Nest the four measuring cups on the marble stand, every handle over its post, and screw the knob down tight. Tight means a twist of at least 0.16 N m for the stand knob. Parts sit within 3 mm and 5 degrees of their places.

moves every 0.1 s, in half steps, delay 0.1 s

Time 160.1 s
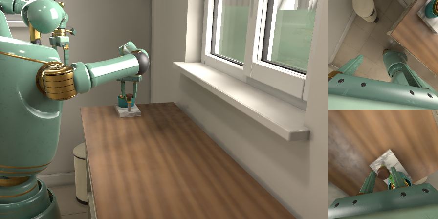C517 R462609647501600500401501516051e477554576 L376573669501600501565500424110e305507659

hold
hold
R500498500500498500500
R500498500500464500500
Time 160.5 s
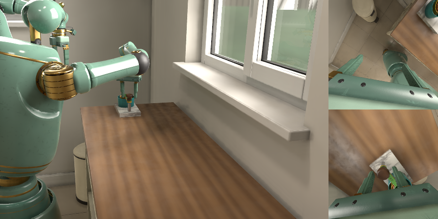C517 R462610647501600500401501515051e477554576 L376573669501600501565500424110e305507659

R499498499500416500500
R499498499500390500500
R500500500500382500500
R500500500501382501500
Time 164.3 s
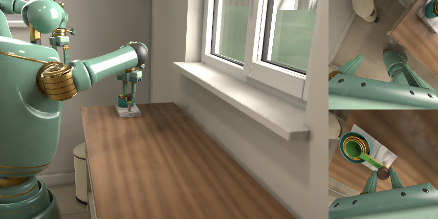C517 R462609646498600500588502452033e476546575 L376573669501600501565500424110e305507659

R500498500500580500500
R500498500500580500500
R500498500500578500500
R499498499500578500500
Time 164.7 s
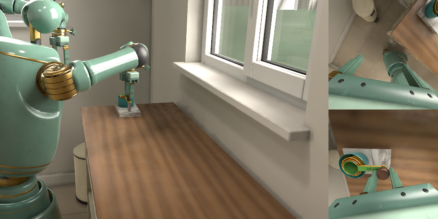C517 R461610646498600501545502411033e476547575 L376573669501600501565500424110e305507659

R499498499500580500500
R499498499500580500500
R499498499500578500500
R499498499499578499500
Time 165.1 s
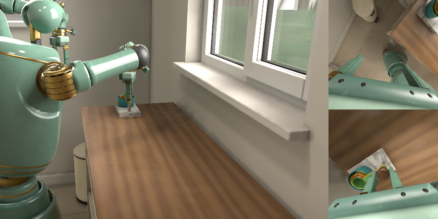C517 R461610646499600502487502401033e477548575 L376573669501600501565500424110e305507659

R499498499500578500500
R499500499500580500500
R499500499499578501500
R499500499499578501500
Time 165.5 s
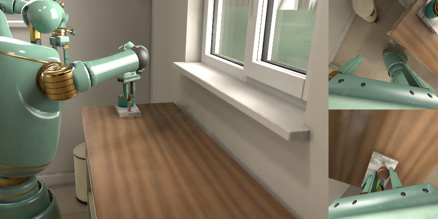C517 R461610647501600501433501426033e477550575 L376573669501600501565500424110e305507659

R499498499500578500500
R499498499500578500500
R499498499499578501500
R499498499500580500500
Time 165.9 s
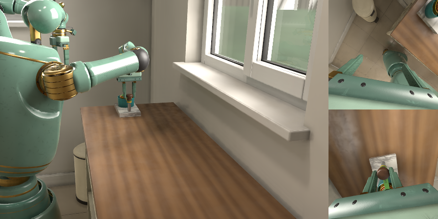C517 R462610647501600500403501476033e477551575 L376573669501600501565500424110e305507659

R499498499500566500500
R499498499501536501500
hold
hold
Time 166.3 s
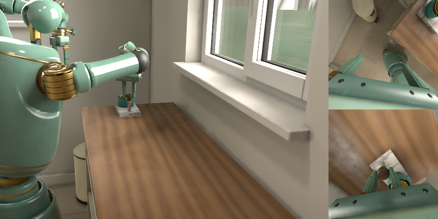C517 R462610647501600500401501514033e477553576 L376573669501600501565500424110e305507659

R499498499500500500518
hold
hold
hold
